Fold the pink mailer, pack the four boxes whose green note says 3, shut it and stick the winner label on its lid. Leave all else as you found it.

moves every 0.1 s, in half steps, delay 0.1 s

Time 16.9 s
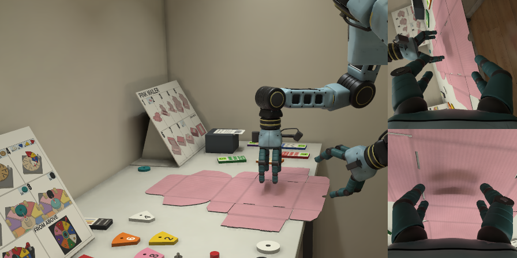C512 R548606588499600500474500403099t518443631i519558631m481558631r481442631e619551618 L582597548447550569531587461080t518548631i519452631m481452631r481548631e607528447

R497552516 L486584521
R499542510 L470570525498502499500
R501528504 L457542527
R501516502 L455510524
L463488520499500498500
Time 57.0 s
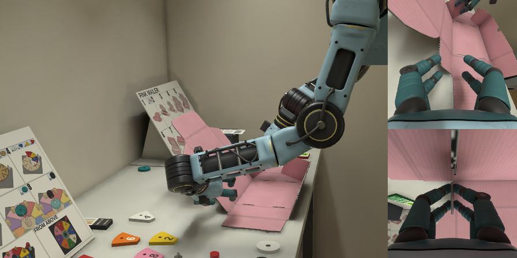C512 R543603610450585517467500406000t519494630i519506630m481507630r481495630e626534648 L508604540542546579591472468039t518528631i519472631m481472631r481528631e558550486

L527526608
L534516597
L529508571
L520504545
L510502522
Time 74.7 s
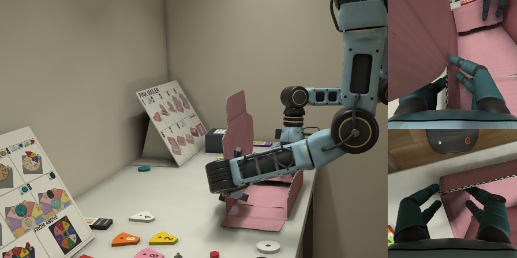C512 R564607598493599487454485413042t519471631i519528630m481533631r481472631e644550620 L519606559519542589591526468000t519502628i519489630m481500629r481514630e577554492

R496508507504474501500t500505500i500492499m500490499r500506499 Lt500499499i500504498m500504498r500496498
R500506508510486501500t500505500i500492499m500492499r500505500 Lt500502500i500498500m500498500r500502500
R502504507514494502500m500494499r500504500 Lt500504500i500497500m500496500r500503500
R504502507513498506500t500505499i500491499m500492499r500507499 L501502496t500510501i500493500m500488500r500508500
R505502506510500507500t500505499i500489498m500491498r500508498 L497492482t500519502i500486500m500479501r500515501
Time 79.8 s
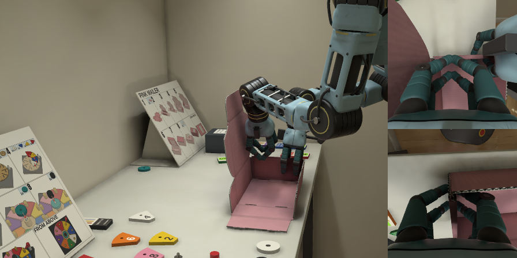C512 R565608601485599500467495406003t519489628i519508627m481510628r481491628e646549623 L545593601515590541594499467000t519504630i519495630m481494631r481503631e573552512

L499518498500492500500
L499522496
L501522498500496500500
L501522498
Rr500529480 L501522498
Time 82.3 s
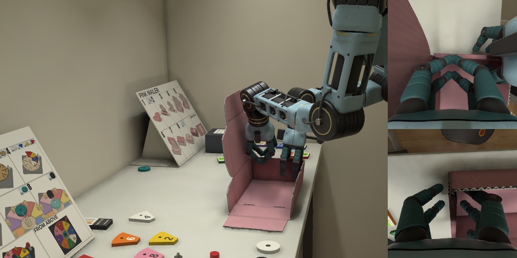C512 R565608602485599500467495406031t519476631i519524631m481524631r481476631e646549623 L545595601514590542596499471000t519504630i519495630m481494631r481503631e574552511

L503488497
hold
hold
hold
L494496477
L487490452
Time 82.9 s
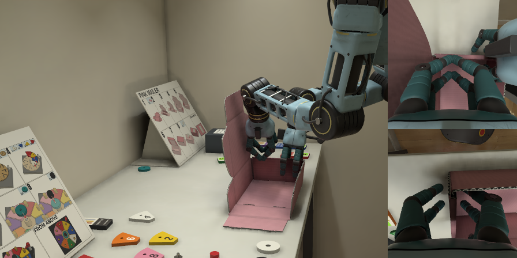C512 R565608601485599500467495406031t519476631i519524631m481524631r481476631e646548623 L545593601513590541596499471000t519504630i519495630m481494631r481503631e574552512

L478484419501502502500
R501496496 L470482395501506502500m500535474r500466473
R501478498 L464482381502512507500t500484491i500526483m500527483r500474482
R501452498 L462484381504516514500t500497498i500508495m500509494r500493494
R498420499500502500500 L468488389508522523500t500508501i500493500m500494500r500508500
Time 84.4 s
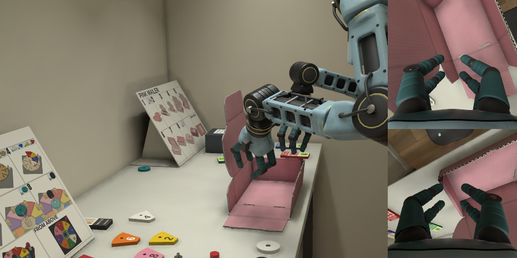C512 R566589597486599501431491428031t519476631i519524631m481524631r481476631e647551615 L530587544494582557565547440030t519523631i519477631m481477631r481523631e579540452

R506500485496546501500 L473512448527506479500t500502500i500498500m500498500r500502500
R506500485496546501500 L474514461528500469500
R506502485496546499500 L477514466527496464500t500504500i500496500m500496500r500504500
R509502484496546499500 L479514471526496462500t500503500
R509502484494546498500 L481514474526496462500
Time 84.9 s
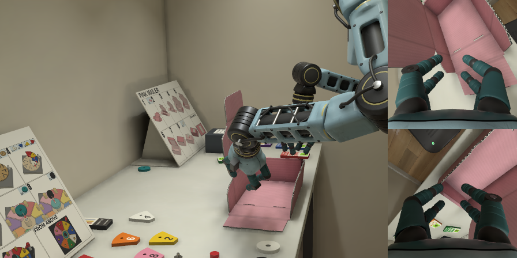C512 R568589594487599503410489457031t519476631i519524631m481524631r481476631e649552606 L525590532508568573569550447036t519526631i519474631m481474631r481526631e576533444

R509500484494546500500 L481514474526496462500
R508500486496546501500 L483516474526496462500
R508500486496546501500 L480518475524496461500
R510500486496546499500t500498500i500502500m500502500r500498500 L478522481520494460500
R510502486496546499500 L474528495512492458500
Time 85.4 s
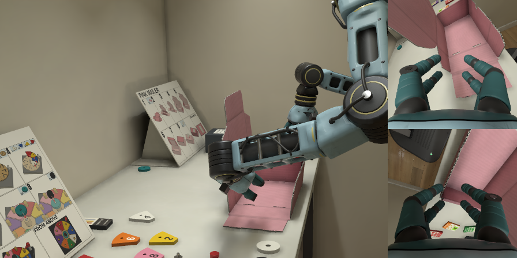C512 R570589591488599504401489491031t519476631i519524631m481524631r481476631e650552596 L520593526523547585583536458040t519528631i519472631m481472631r481528631e572538450

R510504488496544501500t499500500i500500499m500500499r500499500 L472534509504490457500
R508512488496544501500i500499500m500499500r500501500 L471538521496490457500
R508526488496540501500t500504500i500496500m500496500r500504500 L475540530493488460500
R507552492496528499500t500505499i500491498m500491498r500509498 L488540549492490469500
R504570495498516499500t500503500i500496500m500496500r500504500 L502538563494494479500
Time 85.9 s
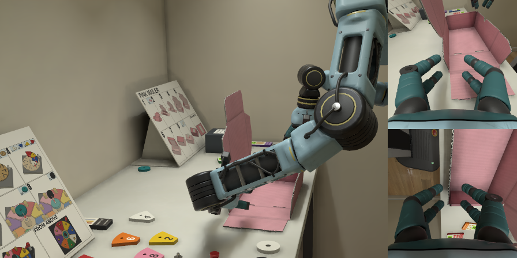C512 R571591588490599504404489525031t518476631i519524631m481524631r481476631e652550588 L514600528530535589593509465040t519528631i519472631m481472631r481528631e562543461

R504566501t500503500i500496500m500496500r500504500 L515534571495496490500
R503548503t500509501i500496501m500496501r500508501 L520530568
R503526503r500504501 L518520551
Rt500504500i500496500m500496500r500504500 L515512534
Rt500503500i500495500m500495500r500503500
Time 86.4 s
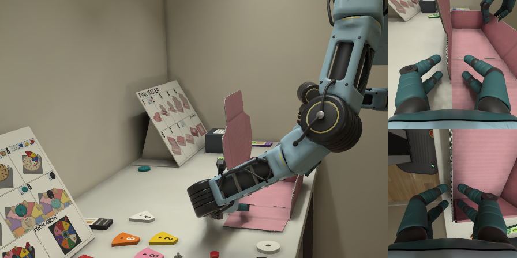C512 R571603588491599504406490532014t518486631i519516631m481516631r481485631e653550587 L516608542530534589595499468040t519528631i519472631m481472631r481528631e559547470

Rt500504499i500495498m500495498r500506498
Rt500509497i500489495m500489495r500513495
Rt500502499i500497499m500497499r500504499
Rt500507497i500488495m500487495r500512495
Rt500515492i500476487m500476487r500523486
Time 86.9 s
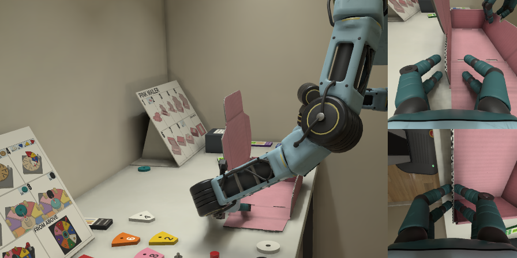C512 R571604587491599504406490532000t518492630i519509629m481509629r481493629e653550587 L517609543530535589595499468040t519528631i519472631m481472631r481528631e560548471

Rt500521487i500469479m500469479r500531478
hold
Ri500471480
hold
R502502501t500519489
R502504501 Lt500495500i500505500m500505500r500495500
R502506499 L509498496
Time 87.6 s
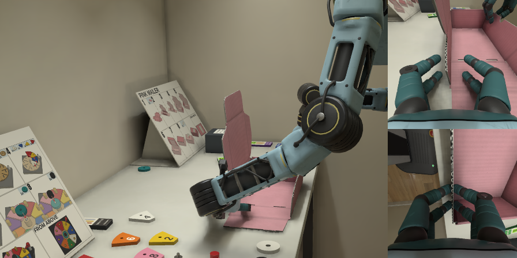C512 R571604587491599504406490532000t518494629i519506628m481507629r481494629e653550587 L517609543530535589595499468040t519528631i519472631m481472631r481528631e560548471

R502506499 L517498492t500499500i500501500m500501500r500499500
L531496488t500495499i500509498m500509498r500491498
R502506499 L542494485t500499500i500501500m500501500r500499500
L552494492t500495499i500507498m500507498r500493498
L560496501t500501501i500500501m500498501r500502501
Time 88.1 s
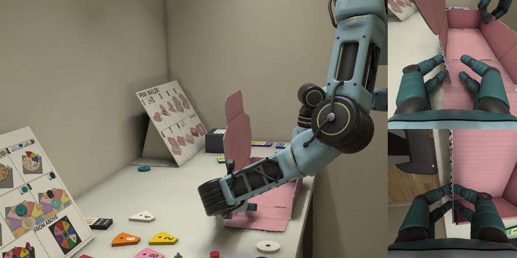C512 R572604587490599504406490532000t518494629i519506628m481507629r481494629e653550587 L522608541529535589595499469030t519522631i519477631m481479630r481521630e564547468

L559496513500494500500
L555496524501486498500
L548496535501480498500
L545496544502478501500i500503499r500501500
L535496550502476501500i500504499
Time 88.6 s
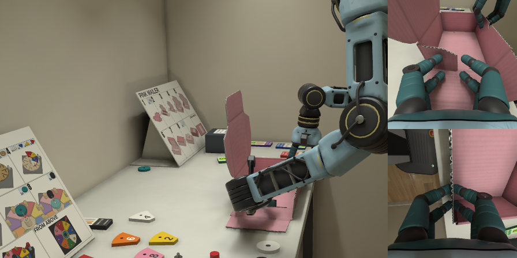C512 R572604587490599504406490531000t518494629i519506628m481507629r481494629e653550587 L534607545522535591597499477032t519523631i519475632m481477631r481523631e576547463

L526498553502476501500
L513500556500476500500
L504502559500476500500
L494502557500476500500
L487500552500478500500
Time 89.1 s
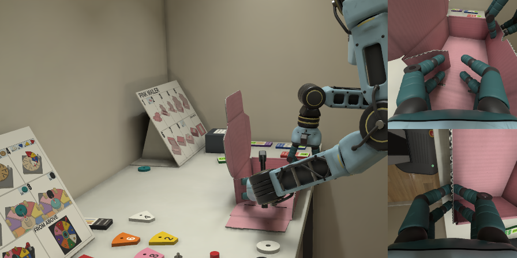C512 R572604587490599504406489531000t518494629i519506628m481507629r481494629e653550587 L537607557505535594600499495028t519523631i519479631m481477631r481523631e586549466

L481500542500482500500i500499500
L482500532500486500500i500498500
L489500518
hold
L498500501i500498501
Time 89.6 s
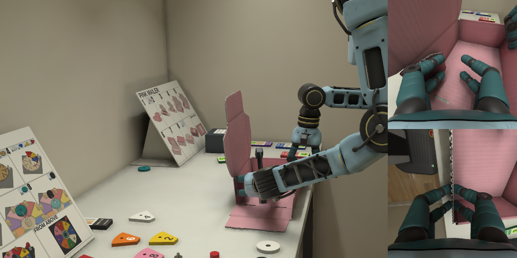C512 R572604587490599504406489531000t518494629i519506628m481507629r481494629e653550587 L534607565495534594600499506028t519523631i519478631m481477631r481523631e588551472

Li500497501
hold
hold
hold
L499500502
hold
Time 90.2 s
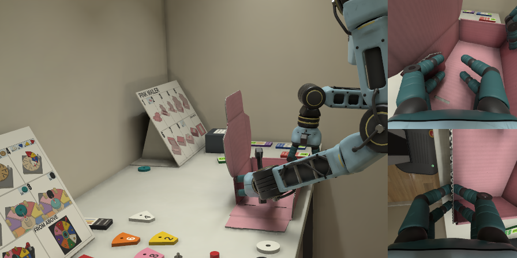C512 R572604587490599504406489531000t518494629i519506628m481507629r481494629e653550587 L534607565495534594600499506029t519523631i519477631m481477631r481523631e588551472

L499500504
hold
Li500498501
Li500498500
hold
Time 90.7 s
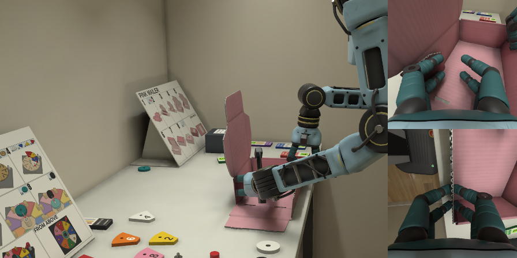C512 R571604587490599504406489531000t518494629i519506628m481507629r481494629e653550587 L534607565495534594600499506030t519523631i519477631m481477631r481523631e588551472

L502500499
L508500488500504500500
L514498473500510500500
L518498451500518500500
L519498437500526500500
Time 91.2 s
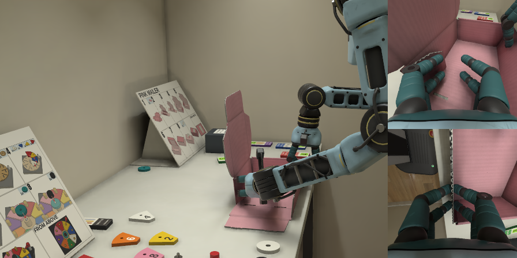C512 R571604587490599504406489531000t518494629i519506628m481507629r481494629e653550587 L535607562498534594600499502031t519523631i519476631m481477631r481523631e588550471

L507498425500530500500
Rt500518490m500470479 L493496423500530500500i500500501
L482490426499528502500i500501500
L482486434498526508500t500497500i500504500m500502500r500497500
L488482449497524518500t500495498i500506498m500506498r500494498
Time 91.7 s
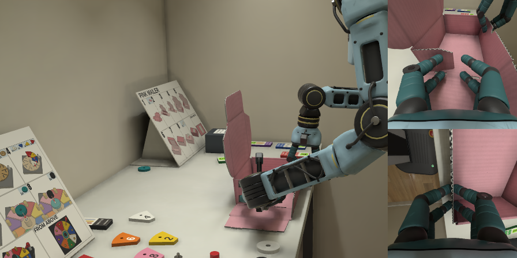C512 R571604587490599504406489531000t518494629i519506628m481507629r481494629e653550587 L535606546517535592598500482031t519523631i519476631m481477631r481523631e582547463

L498478464498524529500t500498500i500503500m500502500r500498500e483480466
L507476475496524534500
L510474480497524539500t500498501i500503501m500502501r500498501
L514472481497524539500t500495498i500508498m500508498r500492498
L512472481497526539500t500497500i500503500m500503500r500497500
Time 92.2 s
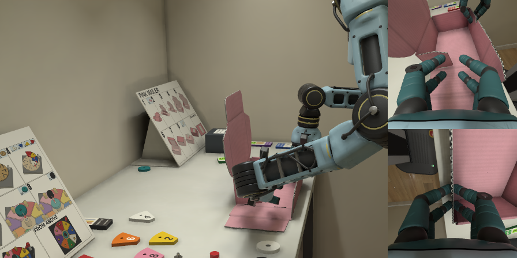C512 R571604587490599504406489532000t518494629i519506628m481507629r481494629e653550587 L535601539524543587591521465022t519519631i519481631m481481631r481519631e579543455

L512472481495526538500t500494498i500509497m500508497r500492497
L512472481495526538500t500497501i500502501m500501501r500498501
L512472481497524539500t500496499i500508498m500507498r500493498
L513472483497524539500t500500501i500499501m500499501r500501501
L515474484497524539500i500498501r500502501
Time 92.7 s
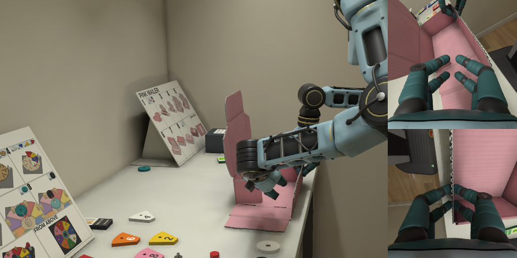C512 R571604587490599504406489532000t518494629i519506628m481507629r481494629e653550587 L538595534525553581573545448007t519513630i519489630m481489630r481511630e579537448

L521478485498526537500i500497501
L528484489498528537500t500497499i500505499m500504499r500496499
L535490494498528535500t500498500i500501501m500501501r500499501
L543496496500530535500t500496498i500506498m500505498r500494498
L549498496500530535500t500501501i500499501m500498501r500501501
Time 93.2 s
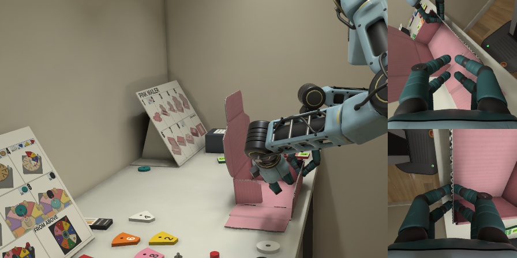C512 R571604587490599504406489532000t518494629i519506628m481507629r481494629e653550587 L543592531525562575546561435006t519511631i519490631m481489630r481511630e581531442

L553498497500530535500t500501501m500499501
L553498497498530535500t500498501i500503501m500502501r500498501
L553498497498530535500t500495500r500496500
L552500499501530534500t500495500i500505500m500504500r500495500
L554500499501530534500t500495500i500504500m500504500r500495500
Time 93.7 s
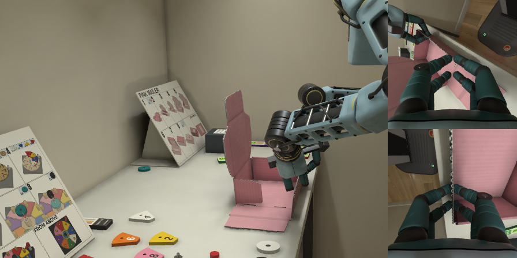C512 R572604587490599504406489532000t518494629i519506628m481507629r481494629e653550587 L555591530523569569512568428000t519508631i519493631m481491631r481508631e585525438

L552504499499530533500m500504500
Ri500471479m500470477 L547522497499528531500t500496498i500507497m500505498r500495498
L536548498498524527500t500487494i500520490m500518491r500482491
L517576499499516516500t500479488i500531479m500529481r500471480
L498586501500508508500t500475484i500537472m500535474r500465473
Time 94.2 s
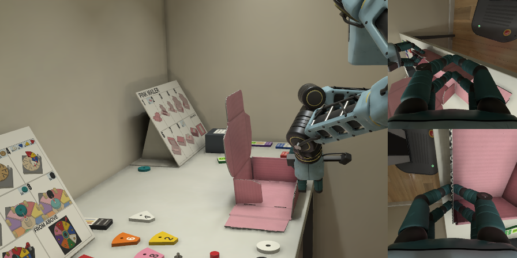C512 R572604587490599504406489531000t518494629i519506628m481507628r481494629e653550587 L564597530520574564481567428000t519505631i519495631m481494631r481505631e588522436

L473566500i500537471
L456536500t500476484m500534474
L449512504e479522515
L447502510e480522517
L450496521
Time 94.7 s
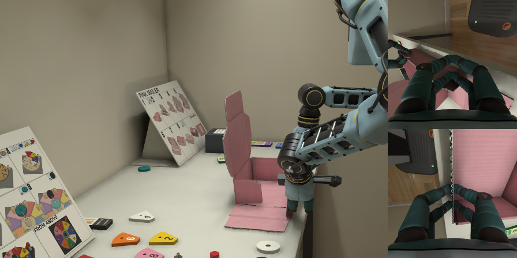C512 R571604587490599504406489531000t518494629i519506628m481506628r481494629e653550587 L558608530520574564478567429000t519504630i519495631m481495630r481504630e585529440

L452494528
L458494538
L462496543
L470498547
L473498550
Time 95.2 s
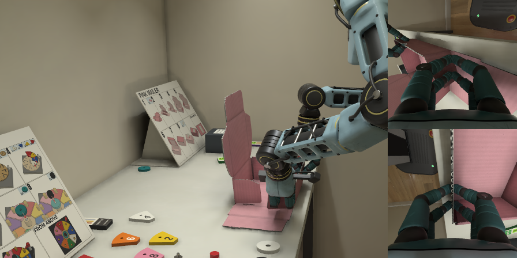C512 R571604587490599504406489532000t518494629i519506628m481506628r481494629e653550587 L548607537520574564478567429000t519504630i519495631m481495630r481504630e579535446

L479498550
Rt501517491m500470478r500530478 L480496553499502502500
L486498554499506502500
L490500555500510500500
L503500555500514500500
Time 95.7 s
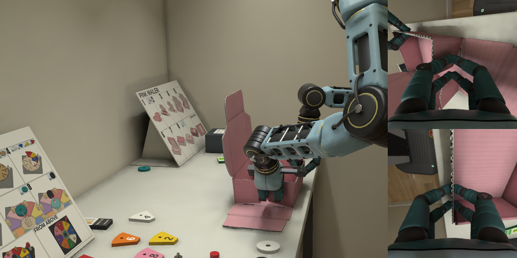C512 R571604587490599504406489532000t519494629i519506628m481506628r481494629e653550587 L543606548521575563476567429000t519504630i519495631m481495630r481504630e575541454

L516500553500520500500
R502506499 L528500546500522500500
L537500538500522500500
L536500527500516500500
L530500517500512500500
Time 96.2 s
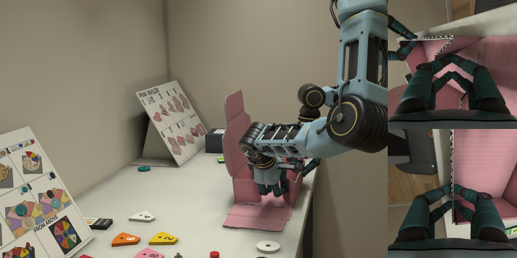C512 R571604587490599504406489532000t519494629i519506628m481506628r481494629e653550587 L548607558530575559467567433000t519504630i519495631m481495630r481504630e570546463

L518500509
hold
hold
hold
hold
L489500495500496500500
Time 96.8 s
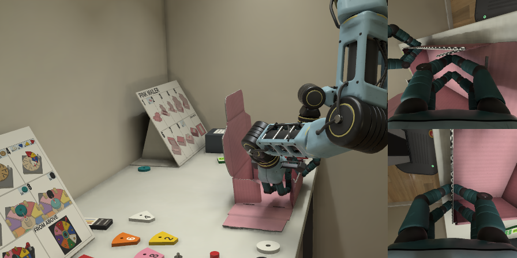C512 R571604587490599504406489532000t519494629i519506628m481506628r481494629e653550587 L551607560533575558464567435000t519504630i519495631m481495630r481504630e570547464

L477500485500492500500
L463500468500482500500e511492478
L458498452499476502500e518484466
L470496439500474500500
L480492432500478500500t500477485i500536472
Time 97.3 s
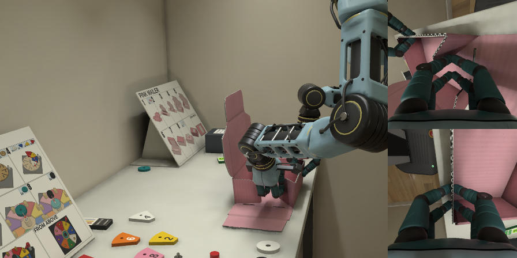C512 R571604587490599504406489532000t519494629i519506628m481506628r481494629e653550587 L544607554526575561471567431000t519504630i519495631m481495630r481504630e571546461

L485478429502486499500t500485490i500527481m500525483r500475483
R502506501498500499500 L478460431507492498500t500497497i500510494m500509495r500492495
R503504503496500501500 L466438432514498496500t500518501i500484500m500484501r500517501
R503500505493500502500 L453424432519500493500t500510502i500491501m500492501r500509501
R504496507489498503500 L445426426523500492500t500516501i500482501m500483501r500517501e496456457
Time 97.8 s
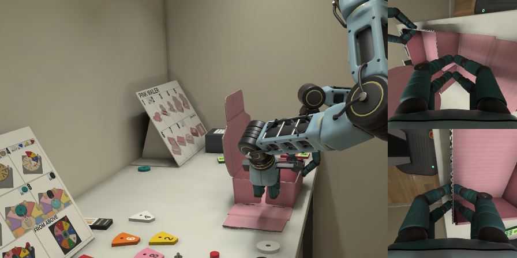C512 R571604587490599503406490532000t519494629i519506628m481506628r481494629e653549587 L539599538522571567478570432007t519513631i519490631m481489631r481510631e574537448

R504492509486498504500 L443440417525500493500t500504500i500493500m500494500r500506500e503466468
R505490512486500506500 L446474405523500494500t500513500i500484500m500484500r500516500
R505488510486500506500 L453506403520502495500t500521500i500477500m500477500r500523500
R504490507488500505500 L468548424514502494500
R503494505 L483574458512500495500
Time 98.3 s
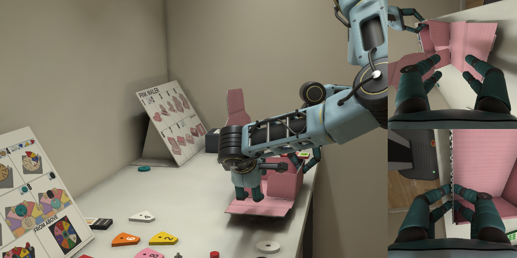C512 R572602589487599493406490533000t519493629i519506628m481506628r481494629e656549588 L527591519525558577482581444052t519535632i519467632m481467632r481533632e574530441

R503498505496500501500 L500576500i500494499
L511558532
R502502501502500501500 L517534549t500501500
R501504496506500500500 L519516549
R500508492511500497500 L515502536
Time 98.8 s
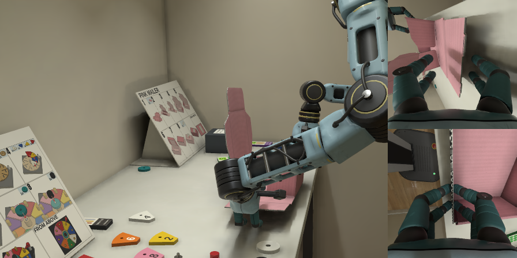C512 R572602589486599491406490533000t519493629i519506628m481506628r481494629e656549589 L527604521526555580484584448069t519542631i519458631m481458631r481542631e573537448

R499512489514500496500 L510492524
R498514491516500496500 L505486512500500500500
R498512491514500496500 L504478507502500501500
R499510496509500496500 L505462510504500499500
L508444517509500496500
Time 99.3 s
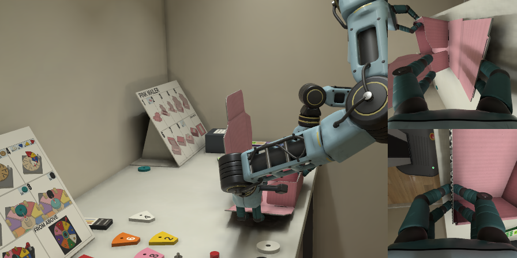C512 R572604587490599502406489532000t519493629i519506628m481506628r481494629e654549587 L529602525526554580483584448069t519543631i519457631m481458631r481542631e574537449

L508432523512500495500
R500506500500500500500 L510428530514500494500
L510428538518500495500r500499499
L514432546521502494500t500499500
L516438553525502493500
